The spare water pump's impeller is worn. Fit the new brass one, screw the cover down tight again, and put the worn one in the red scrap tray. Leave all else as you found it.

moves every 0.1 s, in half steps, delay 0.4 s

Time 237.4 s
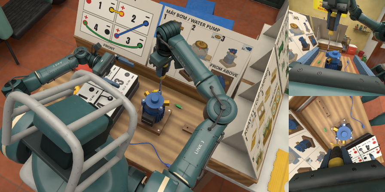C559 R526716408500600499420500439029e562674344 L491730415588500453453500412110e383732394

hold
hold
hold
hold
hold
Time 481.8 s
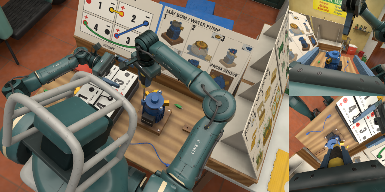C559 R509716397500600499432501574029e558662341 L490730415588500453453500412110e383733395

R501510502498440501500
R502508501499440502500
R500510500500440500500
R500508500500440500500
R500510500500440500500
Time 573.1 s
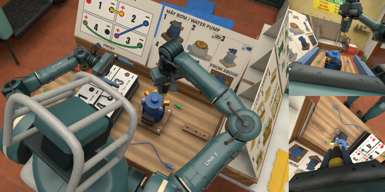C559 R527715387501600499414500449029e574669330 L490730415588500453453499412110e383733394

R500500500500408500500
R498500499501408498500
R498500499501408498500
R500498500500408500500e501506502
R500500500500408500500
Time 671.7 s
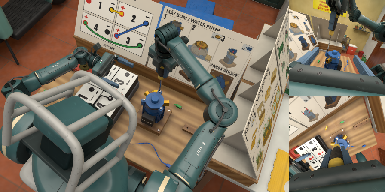C559 R526716408502600503569501427029e563677343 L490730415588500453453499412110e383732394

R500504500500516500500
R500504500500516500500
R500504500500518500500
R500504500500518500500
R502504501500516500500
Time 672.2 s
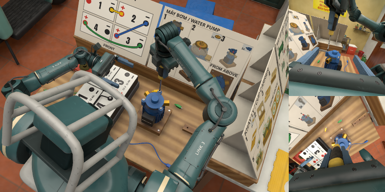C559 R526716408502600502558500419029e562677344 L490730415588500453453499412110e383732394

R500504500500516500500
R502504501500518500500
R502504501500518500500
R500500500500494500500
hold
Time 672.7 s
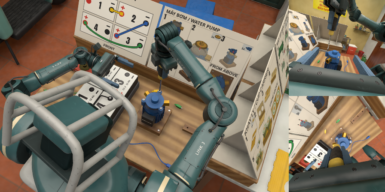C559 R526716408502600502545501411029e562677344 L490730415588500453453499412110e383732394

hold
hold
hold
hold
R500502500
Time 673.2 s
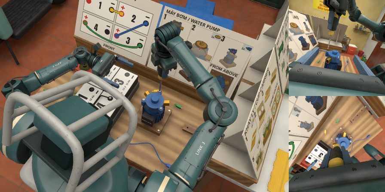C559 R526716408502600502543501410029e562677344 L490730415588500453453499412110e383732394

R500504500
hold
R500506500
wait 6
R500504500
R500506500
hold
R500508500
hold
R502510501499508502500
R502510501499522502500
R500510500500532500500
R499510502498536499500
R499510502498538499500
R502510501499538502500
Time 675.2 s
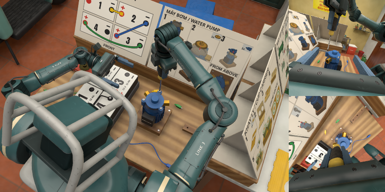C559 R526716408502600502542501409029e563677344 L490730415588500453453499412110e383732394

R500510500500536500500
R500510500500536500500
R500510500500538500500
R502510501499538502500
R500510500500536500500
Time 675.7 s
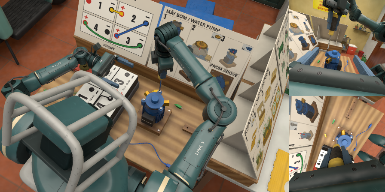C559 R526716408503600502511501401029e562676344 L490730415588500453453499412110e383732394

R499510502498536499500
R499510502498536499500
R501510498500538500500
R501510498500538500500
R502510499499538502500
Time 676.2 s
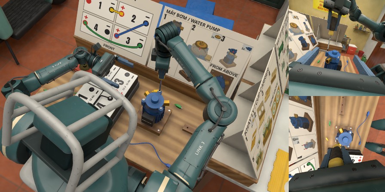C559 R526716408503600501478502403029e562676344 L490730415588500453453499412110e383732394

R502510501498536501500
R500510500498536499500
R500508500498536499500
R500510500498538499500
R500510500498538499500
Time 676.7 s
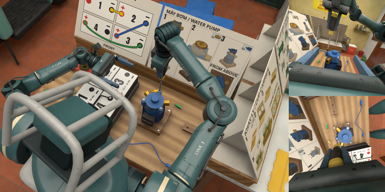C559 R526716408502600501446502416029e562675344 L490730415588500453453499412110e383732394

R501510498500538500500
R501510498500538500500
R502510501498536501500
R502510501498536501500
R500510500498538499500
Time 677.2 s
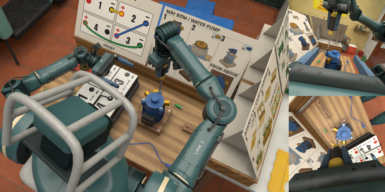C559 R526716408502600500422502438029e561675344 L490730415588500453453499412110e383732394

R500510500498538499500
R500510500498538499500
R501510498500536500500
R501510498500536500500
R500510500498536499500
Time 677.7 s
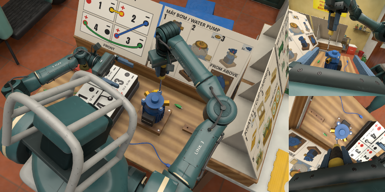C559 R526716408501600499405501467029e562674344 L490730415588500453453499412110e383732394

R500510500498538499500
R500510500498538499500
R502510501498536501500
R502510501498536501500
R500510500498538499500
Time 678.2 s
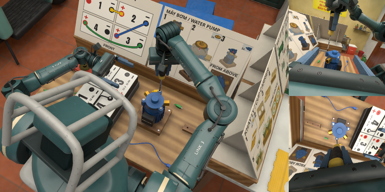C559 R526716408501600499400501500029e562674343 L490730415588500453453499412110e383732394

R501510498500538500500
R501510498500536500500
R500510500498536499500
R500510500498538499500
R500510500498538499500
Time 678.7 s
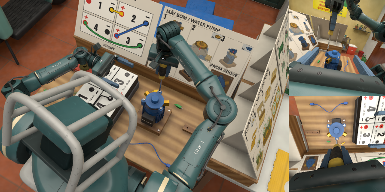C559 R526716408500600499406500534029e561673343 L490730415588500453453499412110e383732394

R500510500498538499500
R502510501498536501500
R502510499499536502500
R501510498500538500500
R500510500498538499500
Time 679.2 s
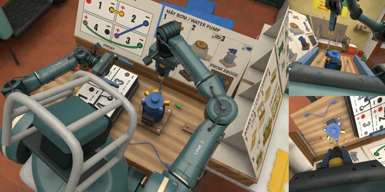C559 R526716408500600499422500563029e562673343 L490730415588500453453499412110e383732394

R500510500498538499500
R500510500498536499500
R501510498500536500500
R502510501498538501500
R502510501498538501500
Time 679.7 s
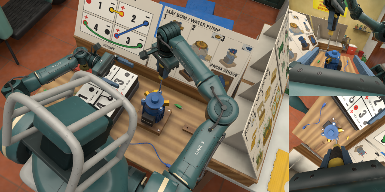C559 R526716408499600500450500587029e562672342 L490730415588500453453499412110e383732394

R500510500498538499500
R501510498500536500500
R501510498500536500500
R502510501498538501500
R502510501498538501500
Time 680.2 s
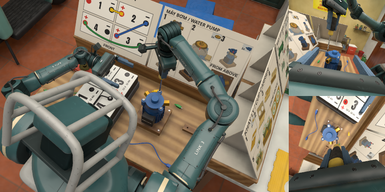C559 R526716408498600500479500598029e562671342 L490730415588500453453499412110e383732394

R500510500498538499500
R501510498500536500500
R501510498500536500500
R502510501498538501500
R500504500498528499500
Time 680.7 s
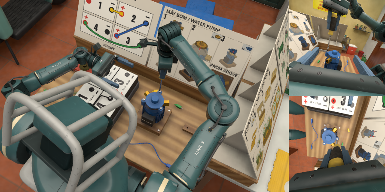C559 R526716408498600501512500599029e562670342 L490730415588500453453499412110e383732394

R500500500498510499500
R500498500498496499500
R501498498500490500500
R501496498500492500500
hold
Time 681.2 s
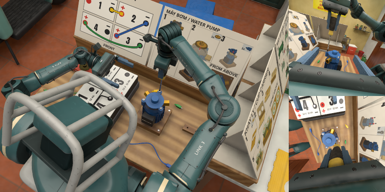C559 R526716408498600501542499591029e562669341 L490730415588500453453499412110e383732394

R500496500
R499496502
R500494500
hold
hold
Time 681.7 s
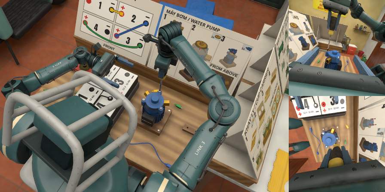C559 R526715407498600501538500593029e562669341 L490730415588500453453499412110e383732394

hold
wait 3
R498500501499500498500
R498500501499480498500
R498498499501444498500
R500500500500416500500
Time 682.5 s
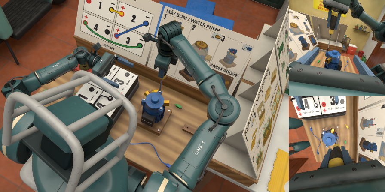C559 R526714407498600501538500593029e562669341 L490730415588500453453499412110e383732394

R501500498500408500500
R500500500500408500500
R501500498500410500500
R500500500500408500500
R500500500500406500500
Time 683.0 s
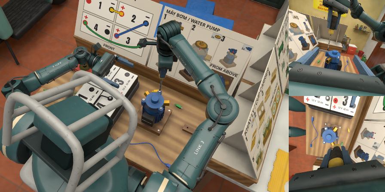C559 R526714408499600500495500600029e562670342 L490730415588500453453499412110e383732394

R501500498500408500500
R500500500500408500500
R502498501500408500500
R500498500500408500500
R498500499501408498500
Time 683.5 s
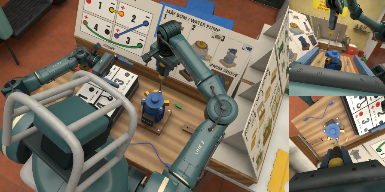C559 R526714407499600499416500555029e562673343 L490730415588500453453499412110e383732394

R498502499501408498500
R499500502498408499500
R499498502498406499500
R500498500500406500500
R500500500500408500500
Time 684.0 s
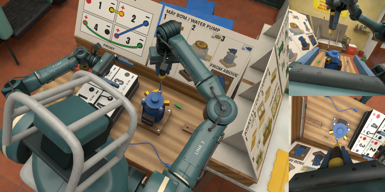C559 R526714408501600499404501474029e562675344 L490730415588500453453499412110e383732394

R501500498500408500500
R500500500500408500500
R500500500500408500500
R499500502498408499500
R499500502498408499500
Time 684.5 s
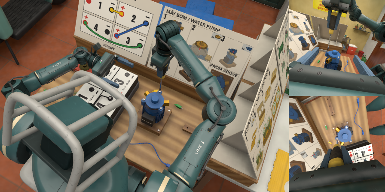C559 R526714408502600500457501410029e562676344 L490730415588500453453499412110e383732394

R500500500500406500500
R500498500500408500500
R500498500500408500500
R500500500500408500500
R502500501500408500500
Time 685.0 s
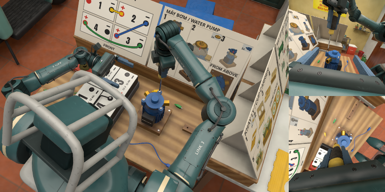C559 R526715408502600501532500405029e562677344 L490730415588500453453499412110e383732394

R501500498500428500500e501490496
R501500498500464500500
R500498500
hold
hold
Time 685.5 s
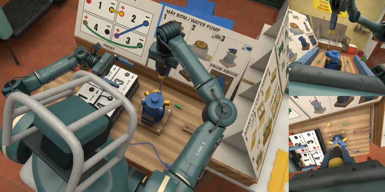C559 R526715408500600502593500464029e563678344 L490730415588500453453499412110e383733394

hold
R500502500
R500504500
R500506500
R500504500
R500504500
R500506500
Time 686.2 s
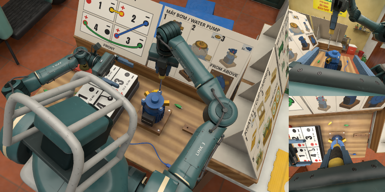C559 R526714408500600502595500468029e563677344 L490730415588500453453499412110e383733394

R500506500
R502508501
hold
R500506500
R500504500
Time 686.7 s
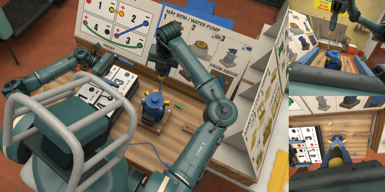C559 R526716408500600503595500468029e563678344 L490730415588500453453499412110e383733394

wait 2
R500506500
R500508500
hold
R499510502498512499500
R499510502498536499500
R500510500500552500500
R500510500500558500500
R500510500500560500500
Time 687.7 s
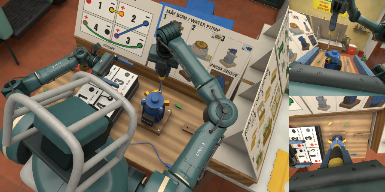C559 R526716408500600502595500468029e563678344 L490730415588500453453499412110e383733394

R500510500500560500500
R502510501499560502500
R502510501499560502500
R499510502498560499500
R499510502498560499500
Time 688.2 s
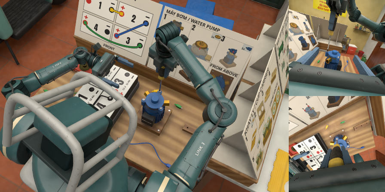C559 R526716408502600502569500427029e562677344 L490730415588500453453499412110e383733394

R500510500500560500500
R500510500500560500500
R500510500500560500500
R500510500500560500500
R502510501499560502500
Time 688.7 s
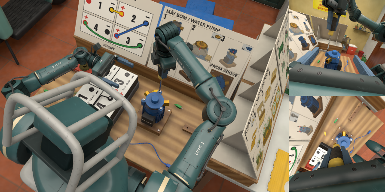C559 R526716408502600501527500404029e562677344 L490730415588500453453499412110e383733394

R502510501499560502500
R500510500500560500500
R499508502498560499500
R499510502498560499500
R500510500500560500500
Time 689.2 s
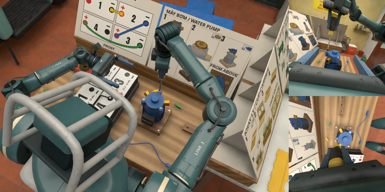C559 R526716408502600501473501404029e562676344 L490730415588500453453499412110e383733394

R500510500500560500500
R500510500500560500500
R500510500500560500500
R500510500500560500500
R500510500500560500500
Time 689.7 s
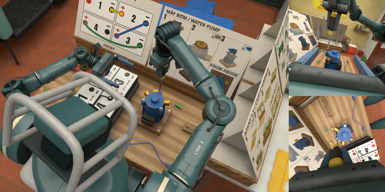C559 R526716408502600499427501431029e561675344 L490730415588500453453499412110e383733394

R500510500500560500500
R499510502498560499500
R499510502498560499500
R500510500500558500500
R500510500500558500500
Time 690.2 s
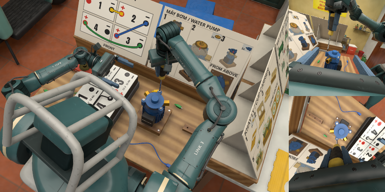C559 R526716408501600499402501479029e562674343 L490730415588500453453499412110e383733394

R500510500500560500500
R500510500500560500500
R500510500500560500500
R503510503498560501500
R501510502498560501500
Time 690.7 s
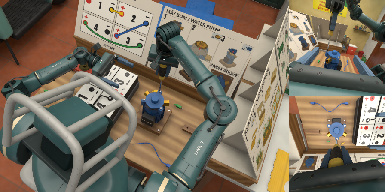C559 R526716408500600499405500532029e562673343 L490730415588500453453499412110e383733394

R500510500500560500500
R498510499501560498500
R500510500500560500500
R499510502498560499500
R500510500500560500500
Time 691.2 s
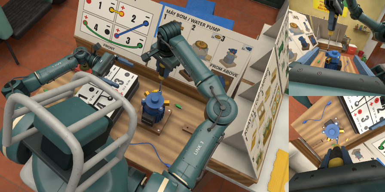C559 R526716408499600499436500577029e562672343 L490730415588500453453499412110e383733394

R500510500500560500500
R504510501499560502500
R503510503498560501500
R499510502498560499500
R500504500500546500500
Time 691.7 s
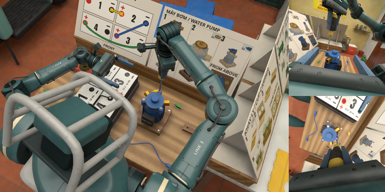C559 R526716408499600500485500599029e562670342 L490730415588500453453499412110e383733394

R500498500500518500500
R500498500500498500500
R500498500500492500500
R500496500500494500500
R500496500500496500500
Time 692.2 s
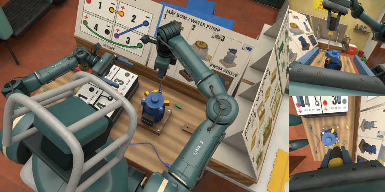C559 R526716408499600501536500593029e562669341 L490730415588500453453499412110e383733394

R500496500
R501494498
hold
R500498500
hold
